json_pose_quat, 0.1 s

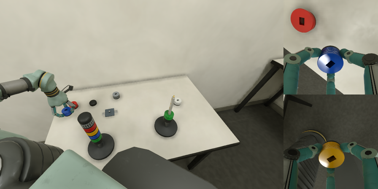R 314 -486 1094, 0 0 -100, -76 -64 -1, 43, tips 0 -28 146, 26 15 146, -27 16 146. L 268 636 817, 1 0 -100, 50 -87 1, 44, tips 0 29 146, 27 -15 146, -26 -15 147. Base. Head 28 45. Camera 94 39 1394, 62 33 -71, 47 -88 0
{"right": {"position": [0.314, -0.486, 1.094], "rotation": [0.002, -0.907, 0.422, -0.001], "gripper": 0.043, "thumb": [0.000, -0.028, 0.146], "index": [0.026, 0.015, 0.146], "middle": [-0.027, 0.016, 0.146]}, "left": {"position": [0.268, 0.636, 0.817], "rotation": [0.004, 0.966, 0.258, 0.005], "gripper": 0.044, "thumb": [0.000, 0.029, 0.146], "index": [0.027, -0.015, 0.146], "middle": [-0.026, -0.015, 0.147]}, "base": [0.000, 0.000, 0.000], "head": [0.489, 0.787]}

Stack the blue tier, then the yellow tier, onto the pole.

{"right": {"position": [0.314, -0.487, 1.094], "gripper": 0.028, "thumb": [-0.001, -0.010, 0.139], "index": [0.008, 0.003, 0.138], "middle": [-0.004, 0.002, 0.135]}, "left": {"position": [0.281, 0.626, 0.869], "rotation": [0.004, 0.961, 0.277, 0.002], "gripper": 0.029, "thumb": [0.000, 0.012, 0.140], "index": [0.004, -0.002, 0.136], "middle": [-0.003, -0.002, 0.136]}}
